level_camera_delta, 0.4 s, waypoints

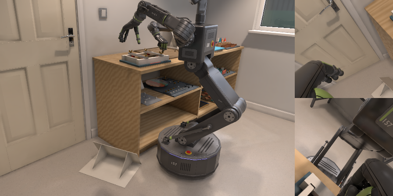R 139 339 1909, 0 100 0, 81 0 -59, 0, tips 21 44 80, 18 42 122, 6 44 75, -10 40 66, -22 39 60. L -93 197 1437, 0 100 0, 83 0 -55, 96, tips 15 12 123, 21 -106 124, 4 -106 125, -13 -107 122, -28 -104 102. Base. Camera 1254, 1 37 93, 100 -3 0

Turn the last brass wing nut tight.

R484500476500500500500t501500500i499506502m500500500r500500500l500500501 L501500499 B500500500
